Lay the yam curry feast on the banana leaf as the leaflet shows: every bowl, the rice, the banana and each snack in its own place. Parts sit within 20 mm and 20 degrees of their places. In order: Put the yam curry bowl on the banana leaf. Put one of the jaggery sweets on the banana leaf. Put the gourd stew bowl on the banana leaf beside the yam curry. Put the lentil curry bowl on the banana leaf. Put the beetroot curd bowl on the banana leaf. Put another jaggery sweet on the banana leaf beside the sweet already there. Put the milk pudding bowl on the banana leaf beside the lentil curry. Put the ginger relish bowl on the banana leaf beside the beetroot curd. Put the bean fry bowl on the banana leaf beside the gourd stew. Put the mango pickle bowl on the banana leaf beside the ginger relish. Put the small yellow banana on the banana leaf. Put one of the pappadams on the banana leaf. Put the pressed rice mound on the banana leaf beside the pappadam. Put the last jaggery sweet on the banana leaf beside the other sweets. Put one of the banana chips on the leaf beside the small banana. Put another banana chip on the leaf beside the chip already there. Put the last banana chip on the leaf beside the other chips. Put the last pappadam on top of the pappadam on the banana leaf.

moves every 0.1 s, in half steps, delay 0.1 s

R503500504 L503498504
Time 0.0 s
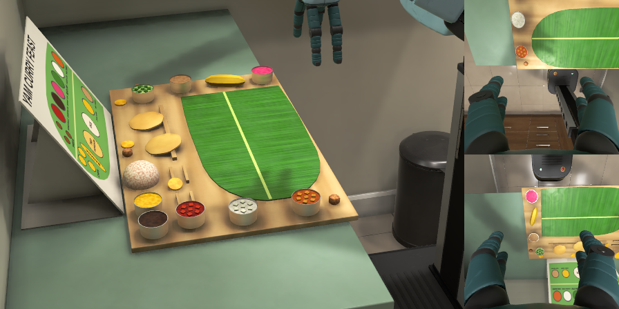C530 R495628675500600500518500402111t519434631i519566631m481566631r481434631e533606734 L535632572500600500482500598112t519566631i519434631m481434631r481566631e598610546

R503504504 L503504504
R503516504e499518497 L501516503e497516501
R502534501e499534497 L502534501e497534501
R502550501e498548499 L502550501e499548502
R502556501e500550500 L502554501e500550500
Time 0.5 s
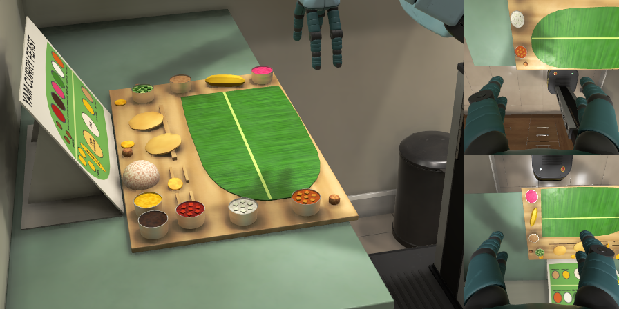C530 R495632676500600500518500402111t519434631i519566631m481566631r481434631e533610734 L535636572500600500482500598112t519566631i519434631m481434631r481566631e599615545

R503554504e500554500 L503554504e500552500
R503552504e501554498 L503552504e497554501
R503554504e499556497 L503554504e497556501
R503552504e499554497 L501550503e497554501
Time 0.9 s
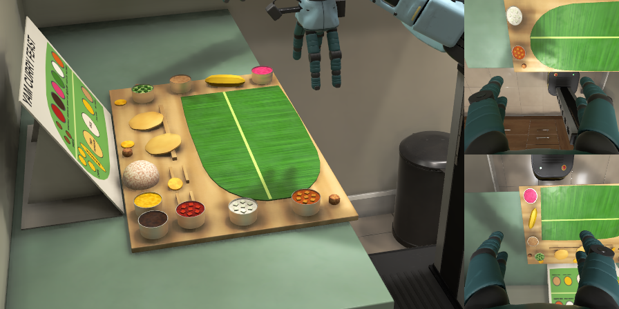C530 R495642676500600500518500402111t519434631i519566631m481566631r481434631e533620734 L535646572500600500482500598112t519566631i519434631m481434631r481566631e599624545

R502550501e499552497 L502550501e497552501
R502544501e499546497 L502544501e496548503
R504534502e501538494 L504532502e495542502
R503518504e501526494 L503516504e494528504
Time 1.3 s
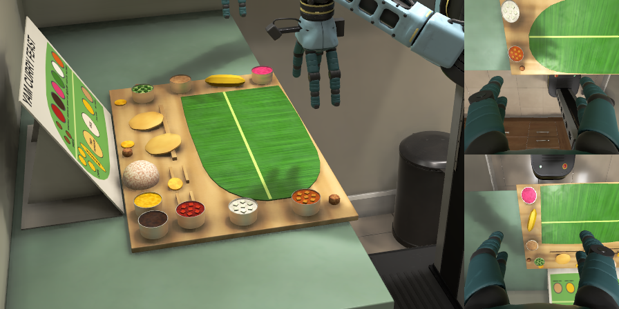C530 R495651675500600500518500402111t519434631i519566631m481566631r481434631e533628734 L534655572500600500482500598112t519566631i519434631m481434631r481566631e599633545

L503504504
hold
hold
hold
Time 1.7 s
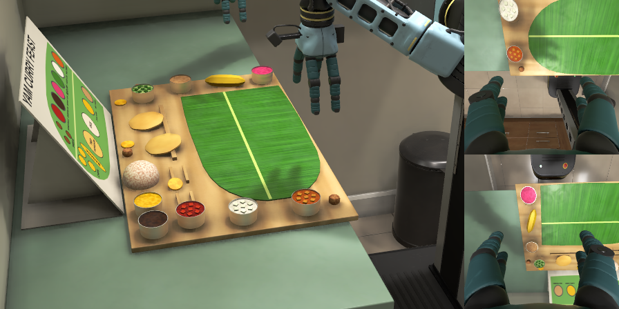C530 R495652676500600500518500402111t519434631i519566631m481566631r481434631e533629734 L535656572500600500482500598112t519566631i519434631m481434631r481566631e598634546

hold
B503503502
B510511507
B520522514
B529532520
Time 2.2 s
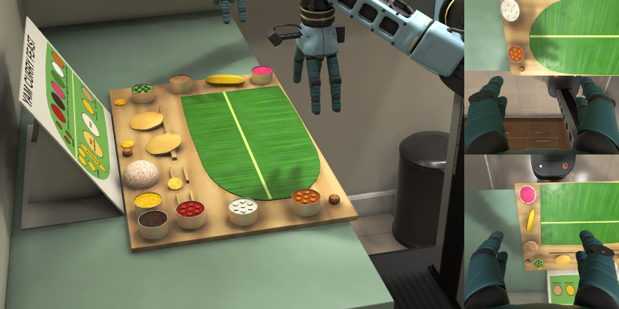C530 R493652672500600499519499402111t519434631i519566631m481566631r481434631e529629727 L534655569500600500481500598112t519566631i519434631m481434631r481566631e597634540

B536539525
B540545528
B543548530
B543549530
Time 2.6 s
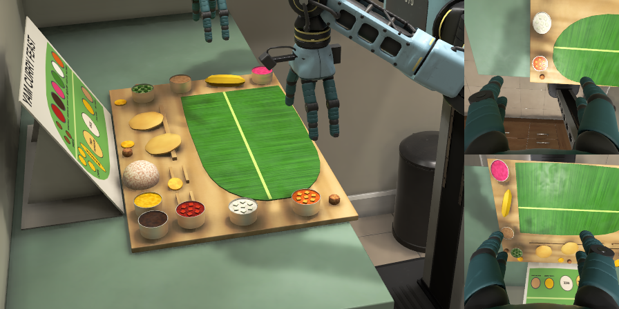C530 R481652642501600500526500404111t519434631i519566631m481566631r481434631e513629699 L530656542500600500473500596112t519566631i519434631m481434631r481566631e596634518

B541546529
B536541526
B530533521
B522524515
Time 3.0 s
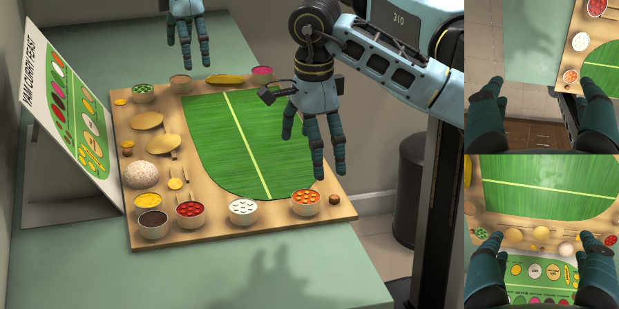C530 R472652608500600500534500406111t519434631i519566631m481566631r481434631e499629671 L528657513500600501466499594112t519566631i519434631m481434631r481566631e596634496

B513514509
hold
hold
hold
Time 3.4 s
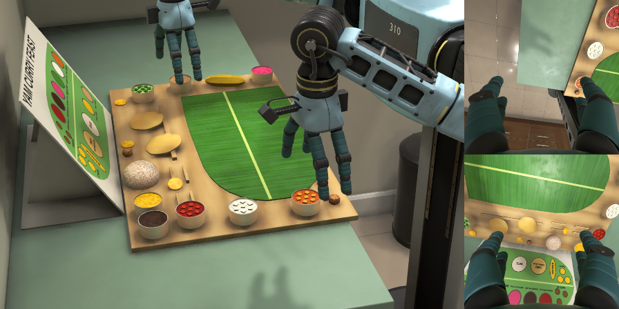C530 R470652600500600500536500407111t519434631i519566631m481566631r481434631e497630665 L528656505500600500464500593112t519566631i519434631m481434631r481566631e596634492

hold
hold
hold
hold
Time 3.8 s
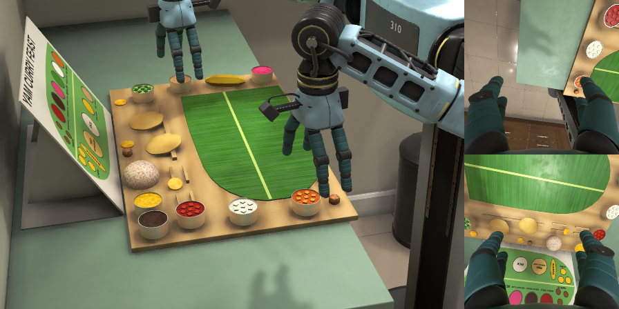C530 R470652600500600500536500407111t519434631i519566631m481566631r481434631e497629664 L528656506500600500464500593112t519566631i519434631m481434631r481566631e596634492

hold
R513506496500494500500t500504500i500496500m500496500r500504500e501496498
R525514481500490500500t500512500i500488500m500488500r500512500e503488495
R546528462500482500500t500512500e504480491
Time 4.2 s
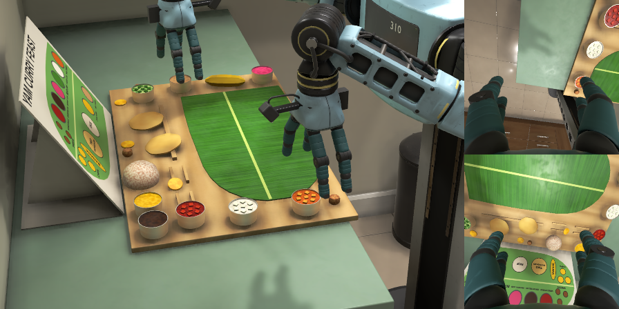C530 R471653599500600500538500407111t519436631i519564631m481564631r481436631e497629664 L528656506500600500464500593112t519566631i519434631m481434631r481566631e596634492

R563540446500478500500t500511500i500489500m500489500r500511500e508474488
R578548434498476499500t500511499i500490499m500490499r500510499e509472478
R588554427498476499500t500511500i500489500m500489500r500511500e508484462
R592558423498476499500t500511500i500489500m500489500r500511500e507502450
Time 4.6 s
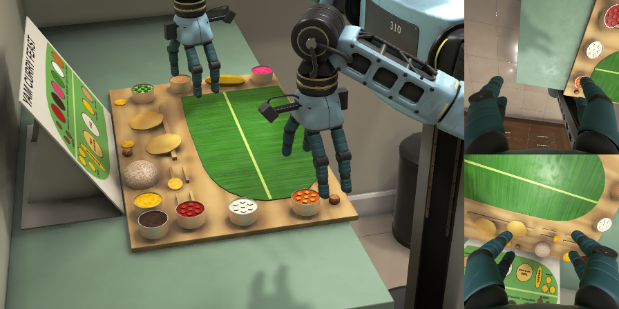C530 R481660590500600501549501413082t519452631i519550631m481550631r481450631e498624661 L528656506500600500464500593112t519566631i519434631m481434631r481566631e596634492

R595560422498476499500t500505500i500489500m500489500r500511500
R595560422498474499500t500505500i500496500m500496500r500504500
R593560421498474499500t500504500i500496500m500496500r500504500
R593560421498474499500t500502500i500497500m500497500r500503500
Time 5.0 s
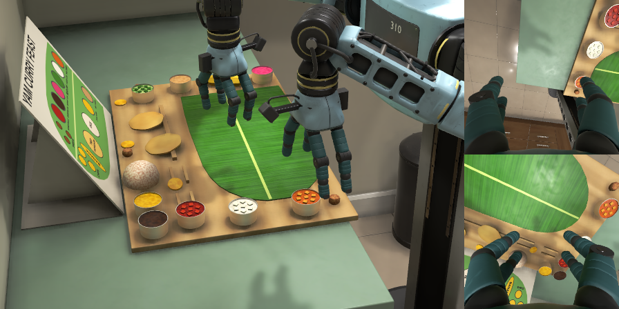C530 R497670576500600501561501421064t519460631i519540631m481540631r481460631e500627650 L528656506500600500464500593112t519566631i519434631m481434631r481566631e596634492

R596560420498476499500t500505499i500491499m500491499r500509499
R596560420498476499500t500502500i500498500m500498500r500502500e533522420
R594558419497476501500t500506499i500493499m500493499r500507499
R589556424497474501500t500499500i500502500m500502500r500498500
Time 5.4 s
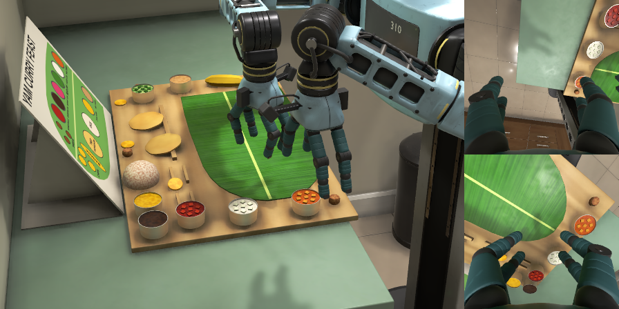C530 R513681562500600501572501431054t519464631i519535631m481535631r481465631e505631636 L528656506500600500464500593112t519566631i519434631m481434631r481566631e596634492

R585552428497474501500
R571544444498478499500
R554532458498482499500
R531518478
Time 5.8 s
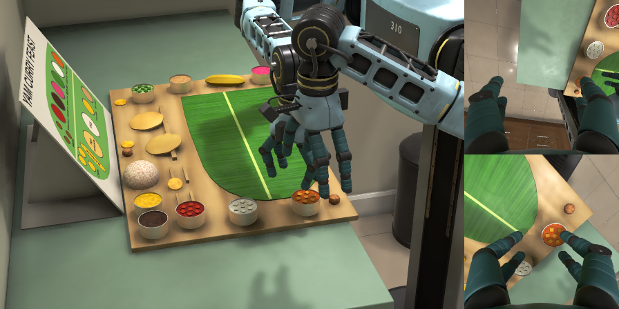C530 R526690550500600501581501441056t519464631i519536631m481536631r481464631e513636624 L528656506500600500464500593112t519566631i519434631m481434631r481566631e596634492

hold
hold
hold
hold
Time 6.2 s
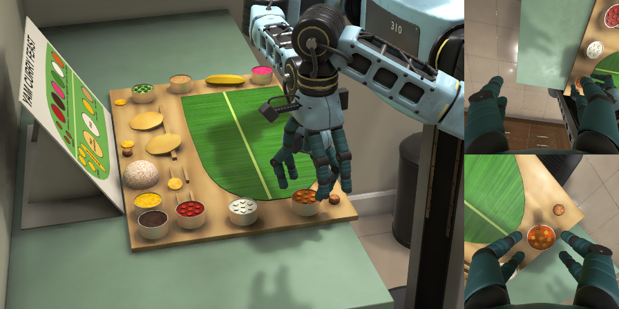C530 R529691547500600500583500444057t519463631i519537631m481537631r481463631e514636623 L528656506500600500464500593112t519566631i519434631m481434631r481566631e596634492

hold
hold
hold
R503498504
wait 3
R499514506
R496530507
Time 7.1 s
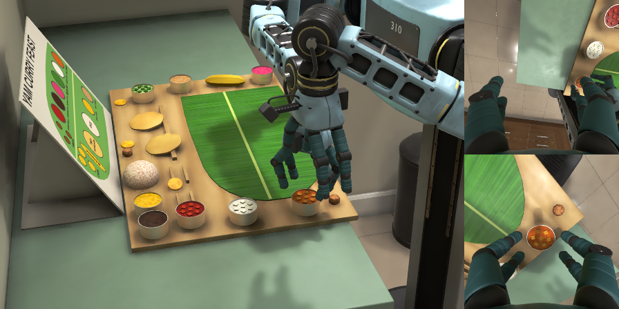C530 R529691547500600500583500444057t519463631i519537631m481537631r481463631e514637623 L528656506500600500464500593112t519566631i519434631m481434631r481566631e596634492

R496542507
R497542505
R501534503
R501524503t500506500i500494500m500494500r500506500
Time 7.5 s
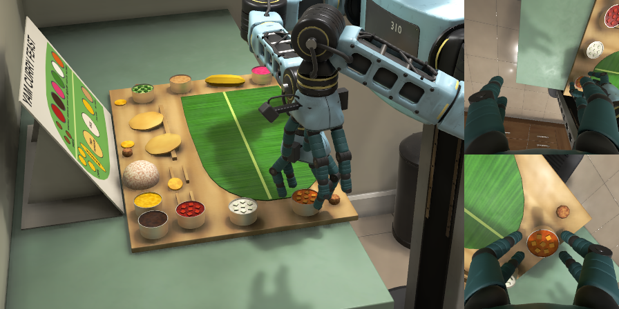C530 R528698548500600500583500444057t519463631i519537631m481537631r481463631e513640623 L528656506500600500464500593112t519566631i519434631m481434631r481566631e596634492

R501512503t500512500i500488500m500488500r500512500
Rt500512500i500488500m500488500r500512500
R501490503t500512500i500488500m500488500r500512500
R499476506t500501500i500497500m500497500r500503500
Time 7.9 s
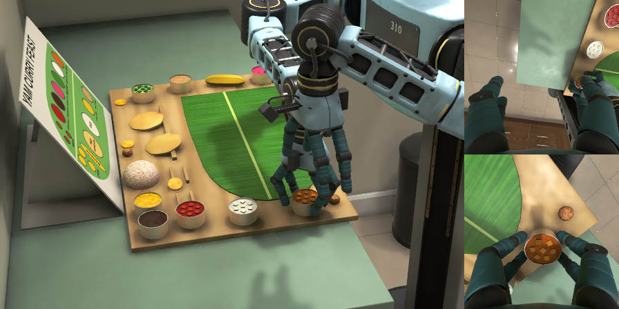C530 R528700548500600500583500444037t519474631i519527631m481527631r481473631e513641623 L528656506500600500464500593112t519566631i519434631m481434631r481566631e596634492

R494460521t500503499i500493498m500493498r500506498
R482452545t500506497i500488496m500487496r500511496
R466464581t500508497
R450480614t500507498m500489497
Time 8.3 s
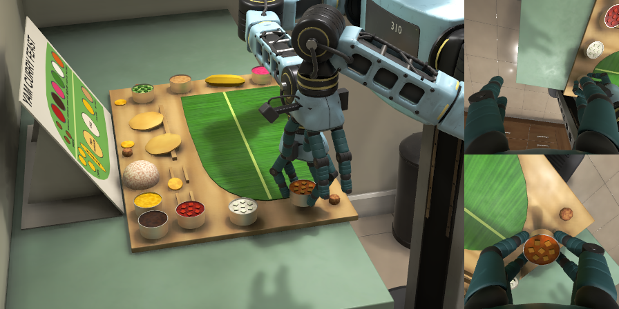C530 R527694552500600500583500444034t519474630i519525631m481526631r481474631e508638629 L528656505500600500464500593112t519566631i519434631m481434631r481566631e596634492

R439496635
R436502642e443502632
R437504641e456500637
R439504641e470496641
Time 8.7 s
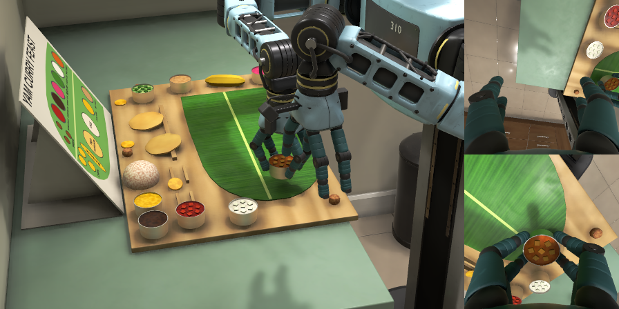C530 R516693574500600499583500444034t519475630i519525631m481526631r481475630e498638652 L528656506500600500464500593112t519566631i519434631m481434631r481566631e596634492

R439504641
R438504643
R439504641
R439504641
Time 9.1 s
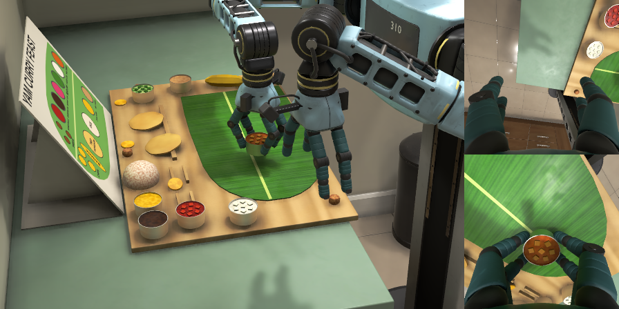C530 R505694598500600499583500444034t519475630i519525631m481526631r481475630e496639678 L528656506500600501464500593112t519566631i519434631m481434631r481566631e596634492

R439502641
R438502643e547500630
R439504641
R437504641
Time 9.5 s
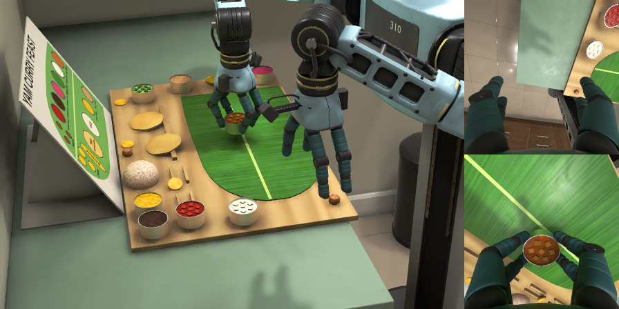C530 R494695622500600499583500444034t519475630i519525631m481525631r481475630e503640701 L528656506500600500464500593112t519566631i519434631m481434631r481566631e596634492

R437504641
R439504640
R443504632
R449504620
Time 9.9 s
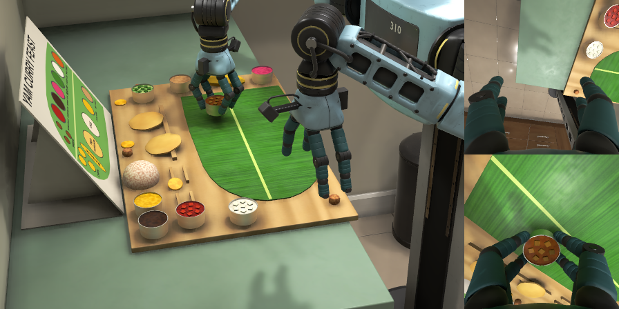C530 R484695645500600499583499444034t519475630i519525630m481525631r481475630e516641718 L528656506500600500464500593112t519566631i519434631m481434631r481566631e596634492

R459504596
R470506570
R482504540
R493502519
